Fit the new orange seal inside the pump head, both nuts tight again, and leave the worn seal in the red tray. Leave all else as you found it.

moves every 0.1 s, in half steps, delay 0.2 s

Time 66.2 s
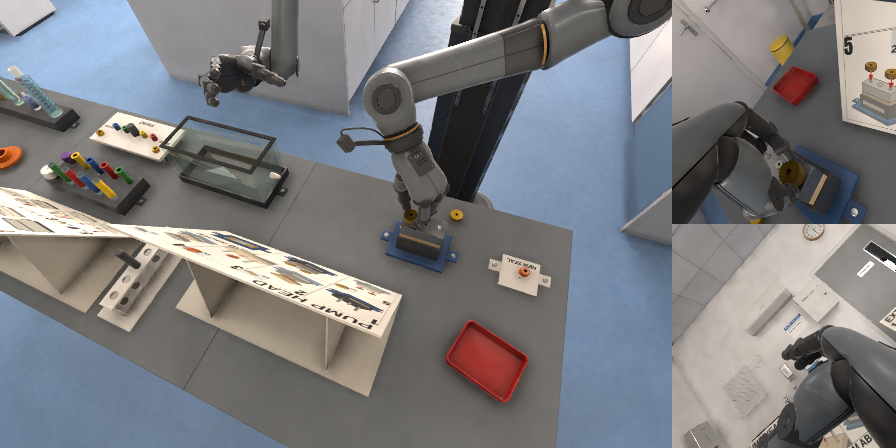C557 R452584379558483421423458452096t517487622i529606623m506607625r482607621e472542480 L520629337499600500433499574011t513472623i525433625m506456569r487460561e590559373

L506500500500612500500t501507500i501496499m500500501r500500501
L502498498500612502500t503510500i501492500m500500503r500500503
L498500496502614502500t504497501i500502501m500500505r500500505
L496500494502614502500t503495501e572444413
L498500496502612502500i499505500
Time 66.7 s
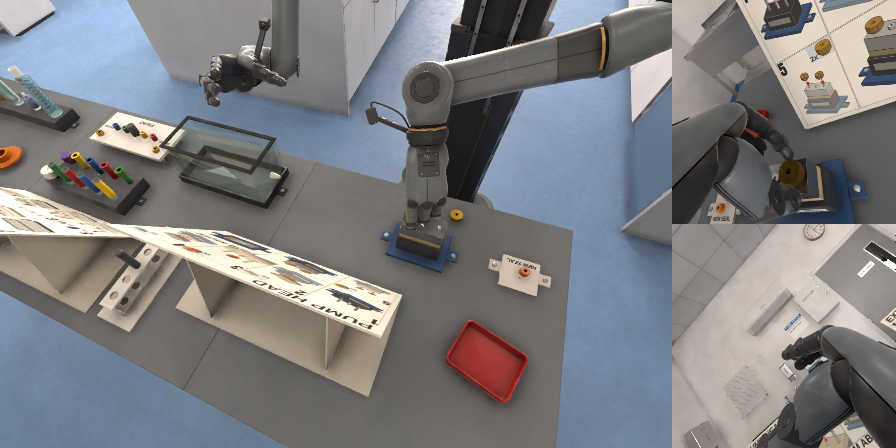C557 R452584379559483421423458452096t517487622i529606623m506607625r482607621e472542480 L521630337500600499511501599020t514479623i526429624m506456571r487460563e611557361

L500498496502612502500t500494500i499506500m500500501e530424410
L500496496502598502500t500497500i500502500
L500496496502520502500t500492498i499510497m500500499r500500499
L498498500502436502500t502485495i499519493m500500497r500500497e499544550
L498498504500396500500t503478492i498523490
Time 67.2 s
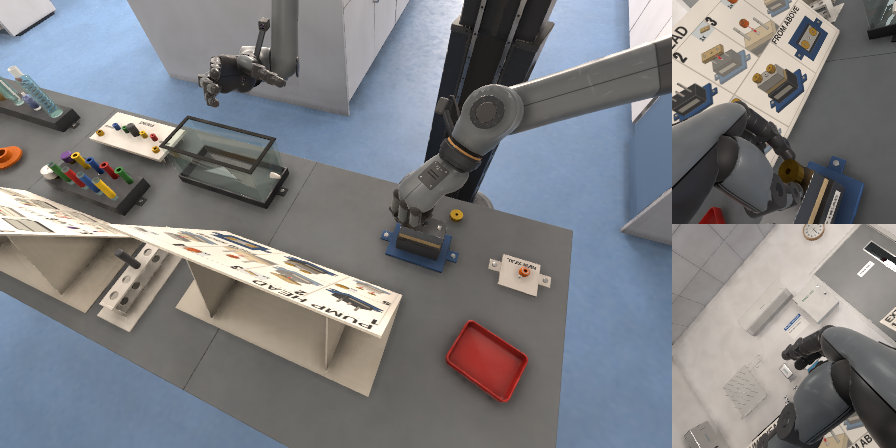C557 R452584379558483421423458452096t517487622i529606623m506607625r482607621e472542480 L521630337501600499590500543012t517473624i525433626m506456575r487460566e622540339

L498498504498386500500i498522491m500500497r500500497
L498498504498386500500t505478493i498523491m500500497r500500497e438562586
L498496504498386500500t507479493m500500497r500500497
L496496502498386500500m500500497r500500497
L496496504500384498500t506484495i499517494e393520571
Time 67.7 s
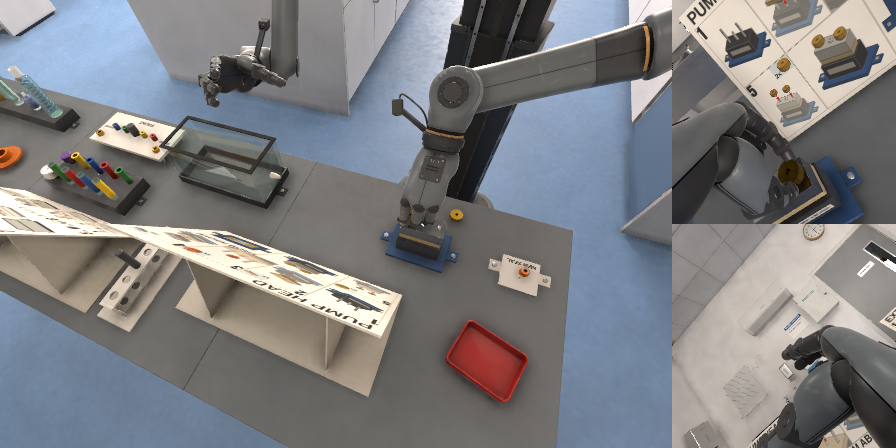C557 R452584379558483421423458452096t517487622i529606623m506607625r482607621e472542480 L521630337500600500530500595008t513470623i525436625m506456570r487460562e615555358

L494496504500384498500t502494499i500505499m500500501r500500501
L494496504498402498500t499500500i500499500
L496498502498480498500t500501500i500498500
L498500498500562500500t500502500e556504470
L504500498500602500500t500503500i500499499
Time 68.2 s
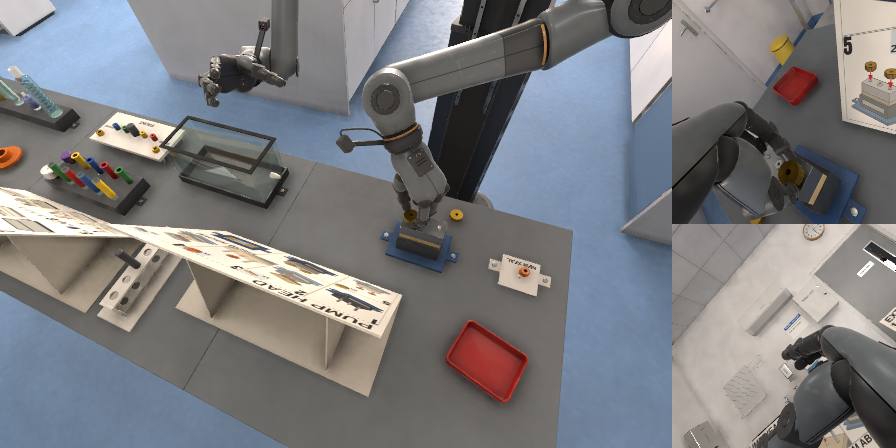C557 R452584379558483421423458452096t517487622i529606623m506607625r482607621e472542480 L520629337500600500434500575011t512472623i525433625m506456569r487460561e590559375

L506498498500610502500t501506500i501496499m500500501r500500501e604486433
L504500498502612502500t503509500i501492500m500500503r500500503
L500500496502612500500t504497501i500502501m500500505r500500505
L496500496502612502500i500506501e570446413
L496500496502612502500t502494500i500505500
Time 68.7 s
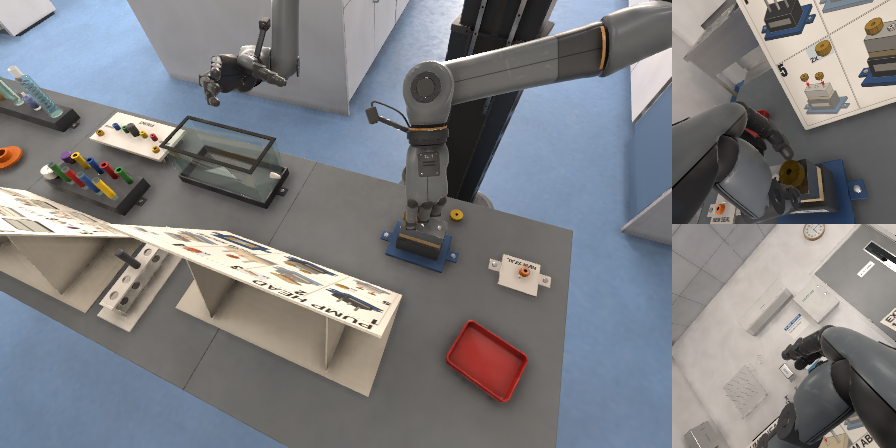C557 R452584379559483421423458452096t517487622i529606623m506607625r482607621e472542480 L521630337501600500522500598021t515479623i526428625m506456572r487460563e615555358

L498498494502612502500t501495500i500506500m500500501r500500501e530426408
L498496494502596502500t500494499i499508498
L500496494502520502500t501486496i499516495m500500497r500500497
L498498498502436502500t502478492i498523490e499544550
L498498502500396502500m500500497r500500497
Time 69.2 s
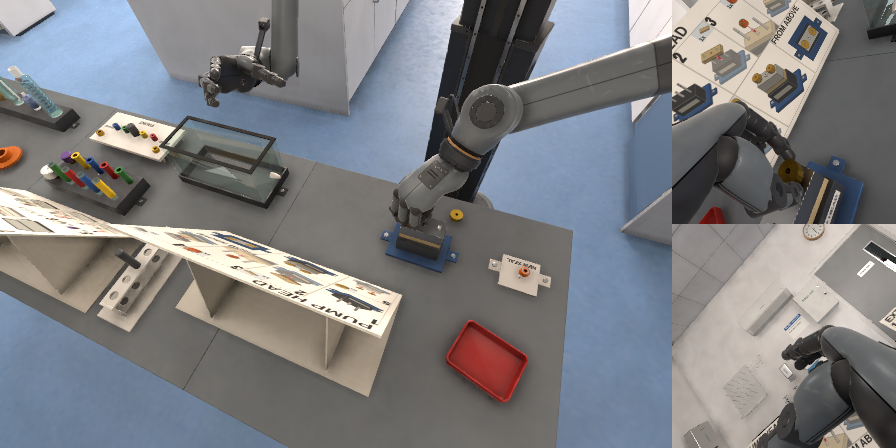C557 R452584379558483421423458452096t517487622i529606623m506607625r482607621e472542480 L521630337501600499590500543011t517472624i525434626m506456575r487460567e622540340

L500498502498386500500t505477492i498523491m500500497r500500497e458568589
L500496502498384500500m500500497r500500497
L498496500498386500500t507478493m500500497r500500497
L498498500498386498500e405534577
L496496502498384498500t505483495i498518494m500500498r500500498
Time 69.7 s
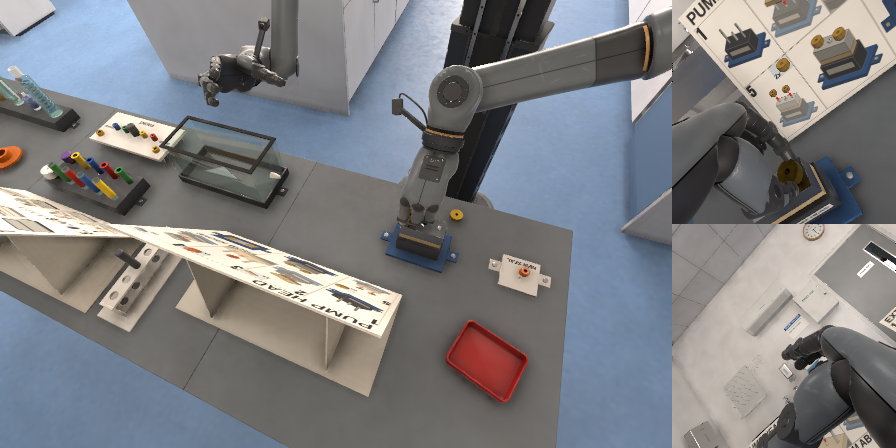C557 R452584379558483421423458452096t517487622i529606623m506607625r482607621e472542480 L521630337500600500520500598008t514470623i525436625m506456569r487460561e611557363

L496496502498386498500t502494499i500506499m500500501r500500501
L496496502500402498500t500500499i500499500
L498498500500478498500t500501500i500498500e474496506
L498498498500562500500t500501500
L504500498500602502500t500502500i500499499
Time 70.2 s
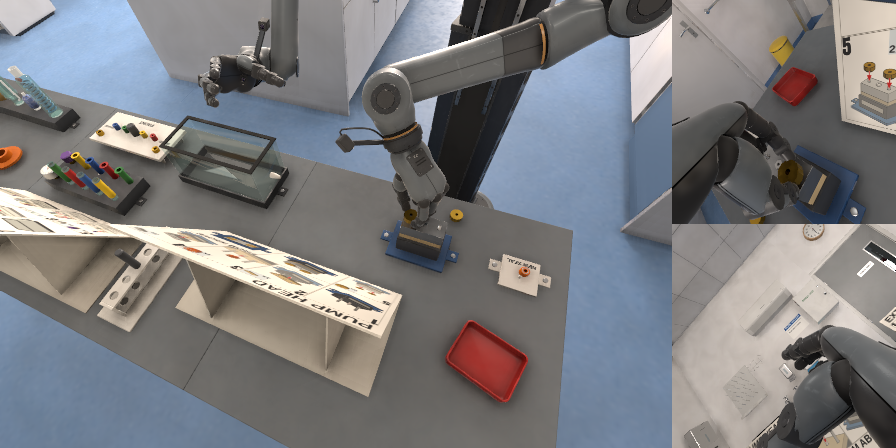C557 R452584379558483421423458452096t517487622i529606623m506607625r482607621e472542480 L520629337500600501434499575011t513472623i525433626m506456569r487460561e590559375

L506500500500610502500t501506500i501495500m500500501r500500501e604488435
L504500498500612502500t502511500i501492500m500500503r500500503
L498500494502612502500t503498501i500503500m500500506r500500506e586458416
L496500494502612502500
L496498494502612502500t501494500e554434410
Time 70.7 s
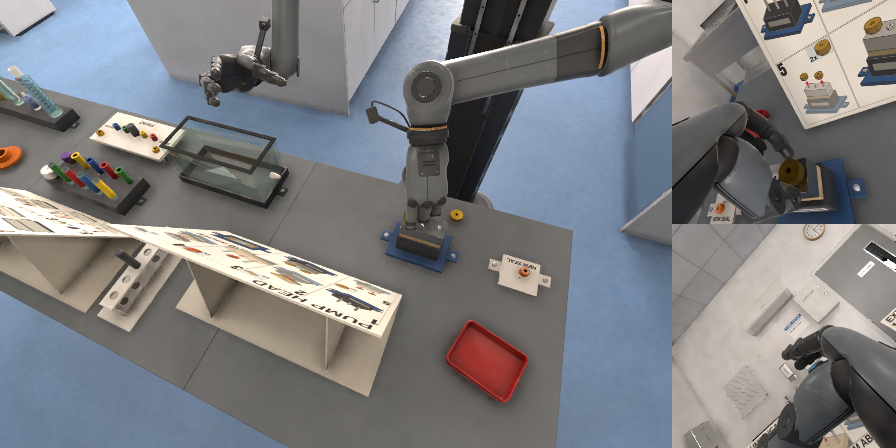C557 R452584379559483421423458452096t517487622i529606623m506607625r482607621e472542480 L521630337500600500522500597022t515480623i526427625m506456571r487460563e615555358

L498498496502612502500t501494500i500505500
L500496494502604502500t501496499i500504499e506422411
L498496494502566502500t501488497i499512496m500500497r500500498
L498496494502524502500t501481494i498521492r500500497
Lt502479493i498524491m500500497r500500497
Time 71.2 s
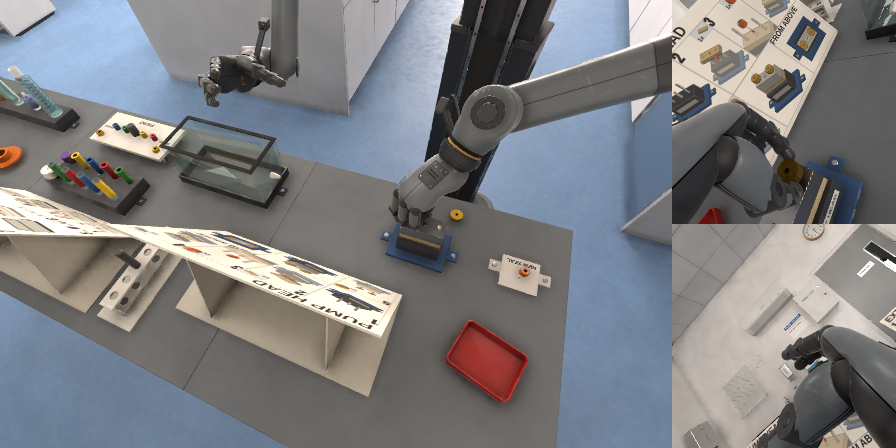C557 R452584379558483421423458452096t517487622i529606623m506607625r482607621e472542480 L521630337501600499593500536011t517471623i525433625m506456575r487460567e622538337

L498496498t503479493m500500497r500500497
L498496498500492502500m500500497r500500497
L498498498500454500500t504485496i499516495m500500497r500500497
L498498500500412500500t504491498i499510497m500500497r500500497e501564572
L500498500498390500500t504489497i499510497m500500497r500500497
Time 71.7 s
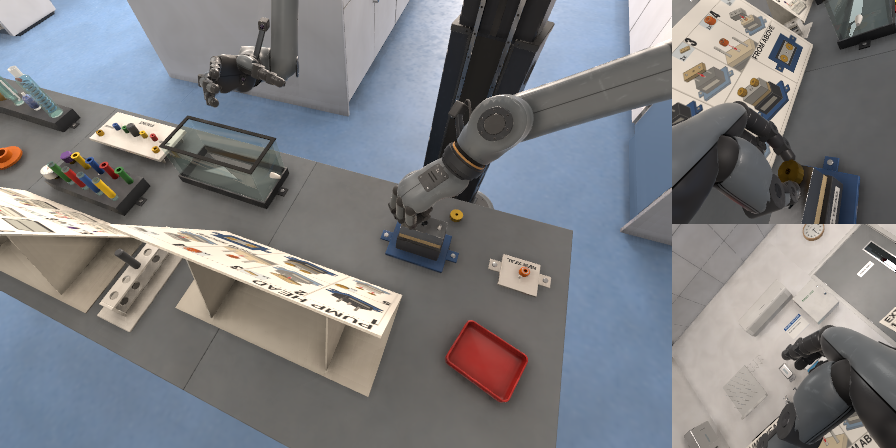C557 R452584379558483421423458452096t517487622i529606623m506607625r482607621e472542480 L521630337500600500594500533009t515470623i525435625m506456570r487459562e622538338

L500498502498386500500t504486496i499513496m500500497e460570589
L498498502498386498500t504483495i499515495m500500497r500499498
L498498502498388498500t505481495i499517494
L498498502498388498500t505479494i498519493m500499498r500499499e405532579
L496498502498386498500t505483495i499515494
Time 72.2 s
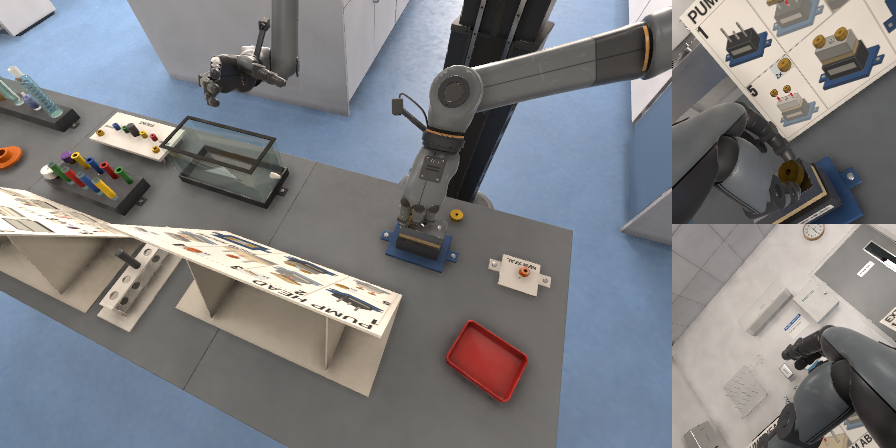C557 R452584379558483421423458452096t517487622i529606623m506607625r482607621e472542480 L521630337500600501529499596009t515471623i525436625m506456565r487459558e615555359

L494498502498386498500t502494499i500505499m500500501
L494498502498402498500t500501500i500499500e400490529
L496496500498480498500t501502500i500499500e479492481
L500498498500562500500t501503500i500499500
L506500498500604500500t500503500i500499500
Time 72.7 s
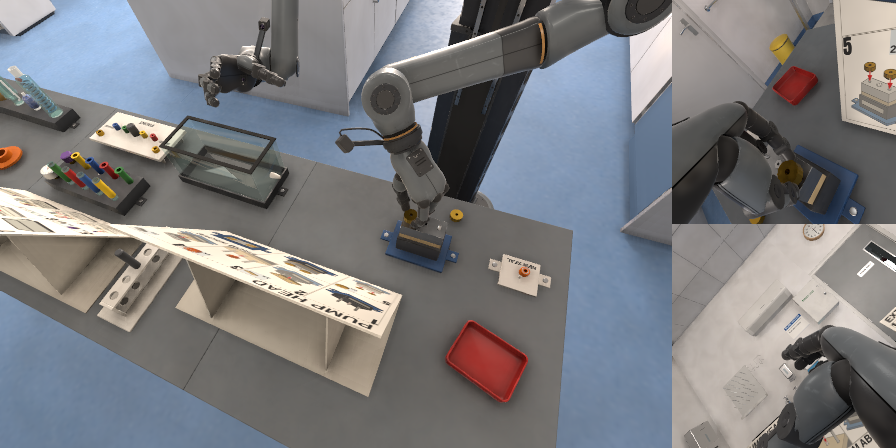C557 R452584379558483421423458452096t517487622i529606623m506607625r482607621e472542480 L520630337499600500435499576010t514471623i525434625m506455565r487458557e589559375

L506500500500612500500t500506500i500495500m500501501r500501502
L504500500502614500500t501509500i501492500m500501505r500501505
L500500498502614502500t503496500i500504500m500500510r500501509
L496500496502612502500i499505500m500500508e572444415
L498500496502612502500t501493500i499506500
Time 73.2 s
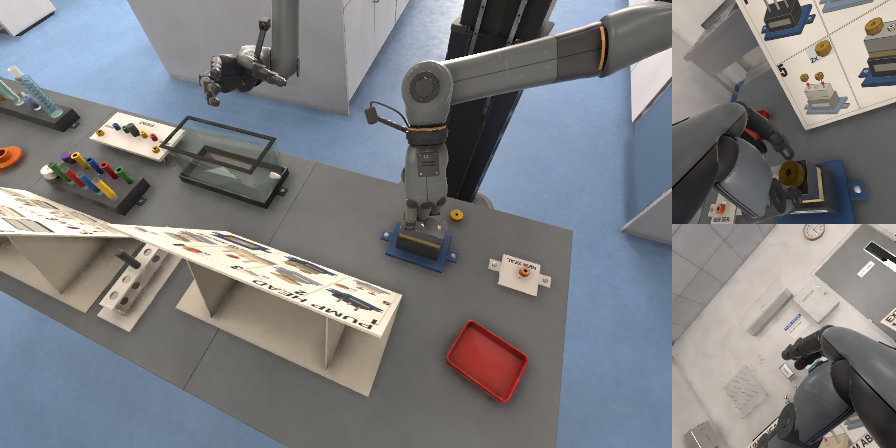C557 R452584379559483421423458452096t517487622i529606623m506607625r482607621e472542480 L521629337501600500512500599020t515479623i526429625m506456567r487459560e611557361

L500500496502614502500t500495500i499505500e532426408
L500498494502598502500t500497499i500504499
L500496496502520502500t501489497i499512496m500500498r500500498
L500498500502436502500t502481494i499520492m500500497r500500497e500544552
L500498504500396502500t502478493i498521492m500500497r500500497
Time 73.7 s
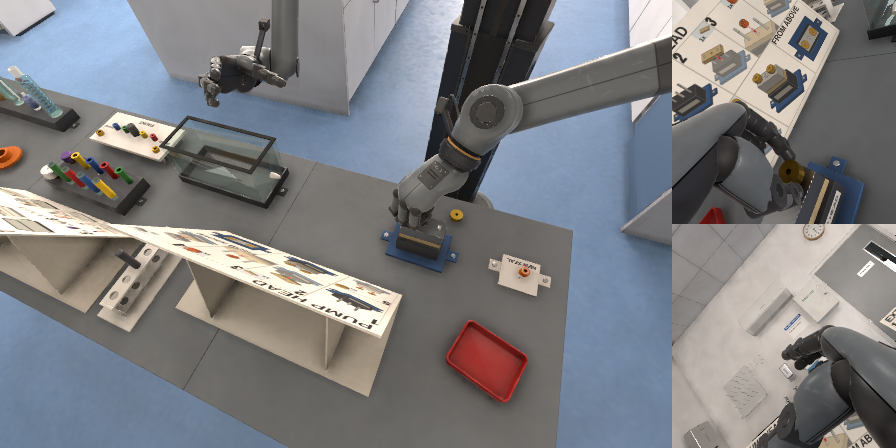C557 R452584378558483421423458452096t517487622i529606623m506607625r482607621e472542480 L521630336501600499591500542011t517473624i525435625m506456575r487459567e622541340

L498498504498388500500t504477493i498521492m500500497r500500497e458568589
L498498504498386500500t506478493m500500497r500500497
L498498502498386500500m500500497r500500497e418548584
L496498502500386498500t508479493i498521491m500500497r500500497
L494498504500386498500t506484495i499516494
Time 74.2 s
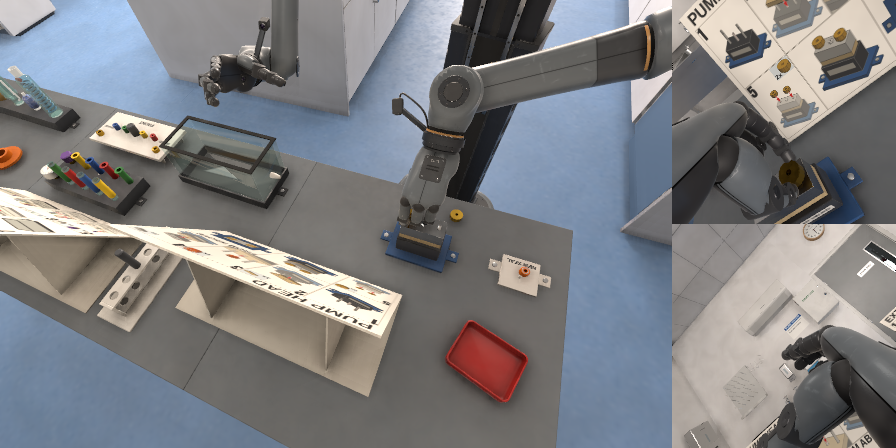C557 R452584379558483421423458452096t517487622i529606623m506607625r482607621e472542480 L521630337500600500530500595008t513471623i525437624m506456570r487459562e615555358

L494498502498386498500t502494499i499505499m500500501r500500501e386506558
L494496504498402498500t500499500i500499500m500500502r500500502
L496498502498478498500t500501500i500498500
L498498498500562500500t501502500i500499500
L504500498500604500500t500503500i500499500e599500447
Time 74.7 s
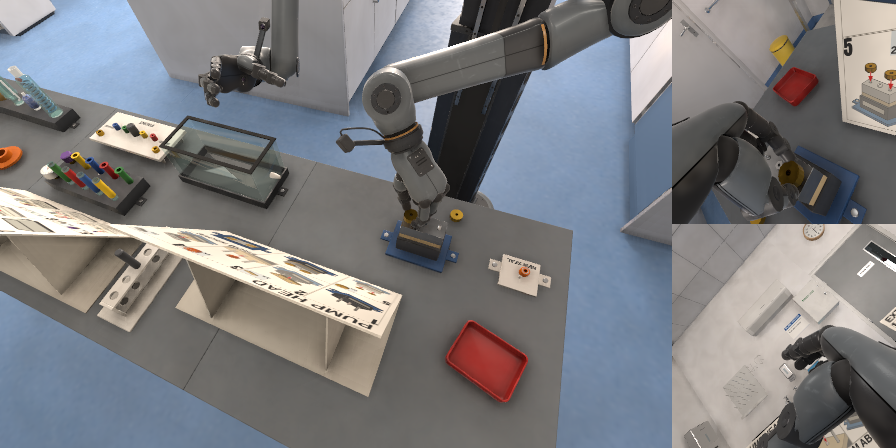C557 R452584379558483421423458452096t517487622i529606623m506607625r482607621e472542480 L521629337499600500435500576010t512472623i525435625m506456569r487459561e590559375

L506500500500612500500t501506500i500496500m500500501r500500501
L504500498502612502500t503509500i501492500m500500503r500500503e597472423
L498500496502612502500t504497501i500504500m500500505r500500505
L496500496502612502500t503494501i500505500e572446413
L498500496502612502500
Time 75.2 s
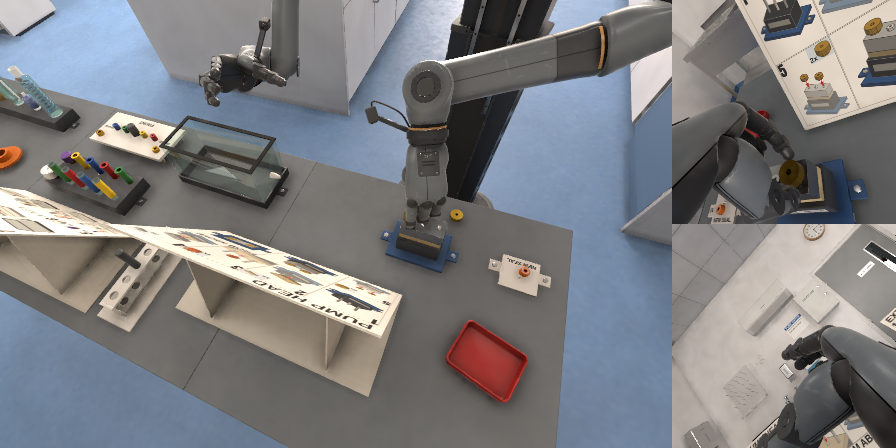C557 R452584379559483421423458452096t517487622i529606623m506607625r482607621e472542480 L521629337500600500512500599019t514478623i526429625m506456571r487459562e611557362

L500498496502612502500t501494500i500505500m500500501e532426410
L500498496502598502500t501492498i500508498m500500499r500500499
L500498494502520502500t501484495i498517494m500500497r500500497
L498498498502436502500t502478492i498524490e497544550
L498498502500396500500i498522491m500500497r500500497
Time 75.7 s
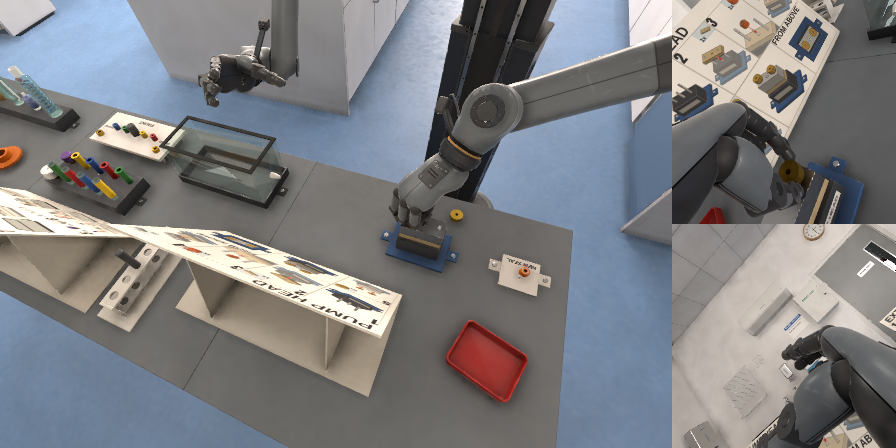C557 R452584379558483421423458452096t517487622i529606623m506607625r482607621e472542480 L521630337501600499590500543011t517472624i525434625m506456574r487459566e623541340

L500496502498388500500t504477492i498522491m500500497r500500497
L500496500498386500500t506478493m500500497e438558586
L498498500498386498500m500500497r500500497
L498496502498386498500
L496496502498386498500t506483495i499517494m500500498e392520570
